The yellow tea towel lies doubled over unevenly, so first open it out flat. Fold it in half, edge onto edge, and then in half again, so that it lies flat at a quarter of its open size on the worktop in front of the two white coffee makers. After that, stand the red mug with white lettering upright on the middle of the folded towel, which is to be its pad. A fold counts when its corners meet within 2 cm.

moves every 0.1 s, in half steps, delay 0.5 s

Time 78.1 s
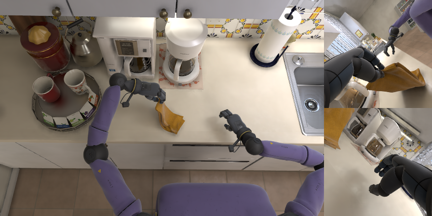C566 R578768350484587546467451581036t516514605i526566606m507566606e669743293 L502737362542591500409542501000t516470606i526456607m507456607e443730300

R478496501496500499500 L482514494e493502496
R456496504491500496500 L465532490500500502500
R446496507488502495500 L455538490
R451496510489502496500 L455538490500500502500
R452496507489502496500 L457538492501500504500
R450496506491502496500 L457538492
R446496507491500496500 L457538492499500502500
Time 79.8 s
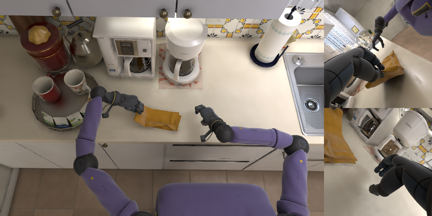C566 R549768355493596526467473590036t516514605i526566606m507566606e638737311 L477760359538593500407538501000t516470606i526456607m507456607e432738291

L471524490500500502500
L484514493
hold
hold
hold
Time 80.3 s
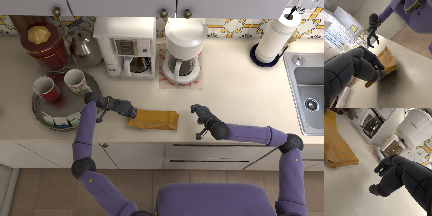C566 R545768356494597523466476591036t516514605i526566606m507566606e634736312 L468769357536593500407536501000t516470606i526456607m507456607e430742288

L501498498
R488498503496504501500t500505500i500495500m500495500
R465500510489512498500
R446500515485518497500i500495500m500495500
R442500516485518495500t500504500i500495500m500495500 L501496496
R446502515483518496500t500504500i500495500m500495500
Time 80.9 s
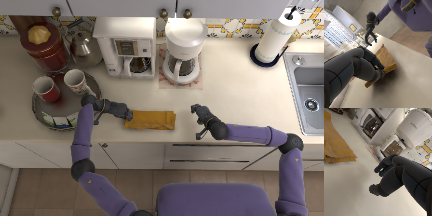C566 R546768356494597523466476591036t516514605i526566606m507566606e634736312 L464772356536593500407536501000t516470606i526456607m507456607e429743287

R448502516483518498500e413486498
R449504518483520498500t500499500i500499500m500499500e410474493
R447504519485518497500t501506499i500496499m500498500e402478486
R456508513489514496500t500502500i500499500m500499500e420494482
R478514503t501506499i500496499m500498500 L503496497
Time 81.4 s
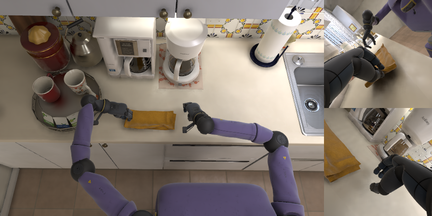C566 R534769359499599512478488597024t517520606i526559606m507559606e619735314 L464773356536593500407536501000t516470606i526456607m507456607e429743287

R496522499t500499500i500501500m500501500
R500524498t500499500
R499520496
R501516496
R501510498
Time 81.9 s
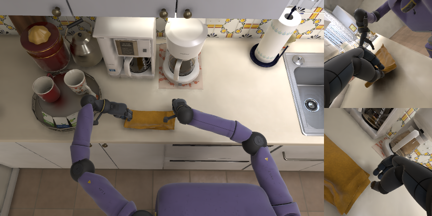C566 R521771364503600498493502600016t517524605i526555606m507555606e596731311 L464773355536593500407536501000t516470606i526456607m507456607e429743287

R501504498
Rt500502500i500499500
Rt500506499i500496499m500498500
Rt501509498i500494498m500497499
hold
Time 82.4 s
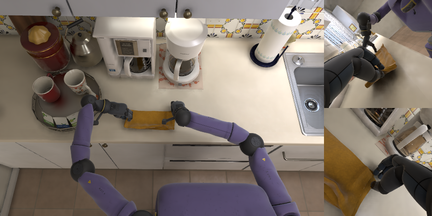C566 R520777364503600499493501600017t517524605i526556606m507556606e594734311 L464773355536593500407536501000t516470606i526456607m507456607e429743287

Rt500503499i500497499m500499500
Rt500499501i500499500m500501501
Rt499497501i500500501
hold
R503500497500516500500t500506498i500494498m500498500
R504500499500536500500t502517494i500487495m500494498
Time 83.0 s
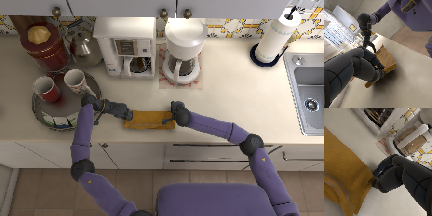C566 R520777364503600499493501600006t518531604i526553605m507553605e594735311 L464773355536593500407536501000t516470606i526456607m507456607e429743287

R502500500500548500500t503525488i500482491m500491496
R501500498500552500500i500484491m500493497
R501498496500536500500t503519491i500485493m500494498
R499496496500516500500t504516493i500487494
R500496498t504514494
R500498498t504513495i500489495m500495499
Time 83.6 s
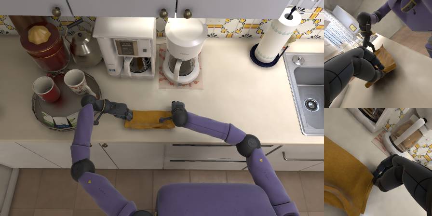C566 R520777364502600498510502600000t517536602i526548604m507548604e591735310 L464773355536593500407536501000t516470606i526456607m507456607e429743287

R501490498t503509496i500491496m500497499
R501480498t503506498i500493497m500498500
R516464496500490500500t502503499i500495498
R535450492500476500500t502501500i500497499m500499500e563472524
R559456490500468500500t502499501i500498500m500500501e596474531
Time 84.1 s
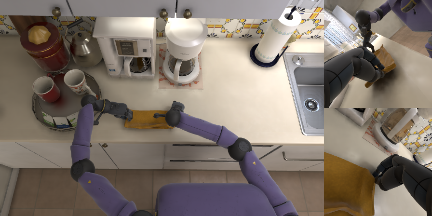C566 R519777365502600497531502595000t515539602i526546604m507546604e582735306 L464773355536593500407536501000t516470606i526456607m507456607e429743287

R573474487500464500500t502498501i500499500m500501500
R577488486500464500500t501498501i500499500m500501500
R575496486500464500500t500495502i500503501m500503501
R553496490500474500500
Rt500496501
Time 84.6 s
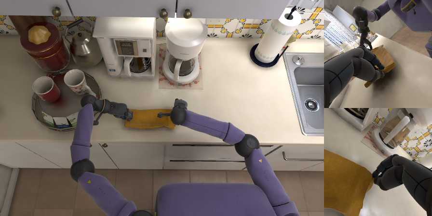C566 R524770364502600498520502598000t515537603i526546605m507546605e589731309 L464773355536593500407536501000t516470606i526456607m507456607e429743287

R503498497498498500500
hold
hold
R495496497509490504500t500497500i500503500m500503500
R485492497521480509500t500486500i500514500m500513500
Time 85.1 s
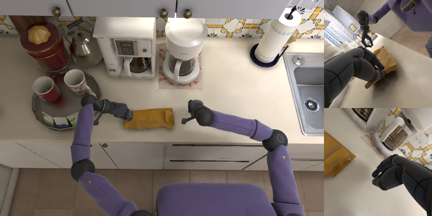C566 R540768361503600499491501600001t517532605i526549606m507549606e616731314 L464773355536593500407536501000t516469606i526456607m507456607e429743287

R483490498525476511500t500474500i500523500m500526500
R483490496523476511500t500466500i500531501m500533500e524506498
R483492496523476511500t501471499i500531499m500529500
R483490498523474511500m500520499
R483494498523474511500t500490498m500511499
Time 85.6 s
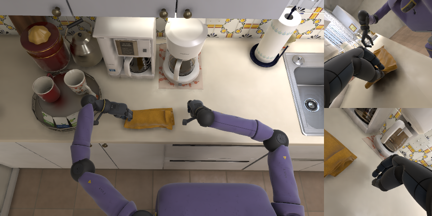C566 R539767361500600503486497599006t516530605i526551607m507551607e617731314 L464773356536593500407536501000t516469606i526456607m507456607e429743287

R481494496524476513500
R481494496524476513500
R483494498523476511500
R483492498523476511500
R483492498523476511500
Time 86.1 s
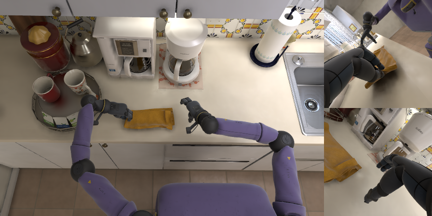C566 R534765361487596524466473590082t517492605i526590607m507590607e624734313 L464773355536593500407536501000t516469606i526456607m507456607e429743287

R484494500525476511500e512524497
R484498502523478511500
R482500504516482508500
R481502505510488506500
R477508506
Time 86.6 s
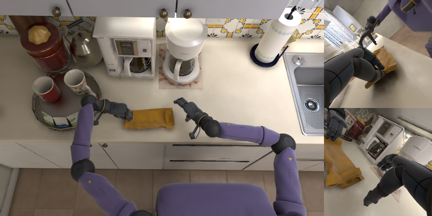C566 R528764361470587539451451572083t517489604i526592606m507592606e629740313 L464773355536593500407536501000t516469606i526456607m507456607e429743287

R477512507502500501500
R478514509
R480514509
R488508503
R498500499
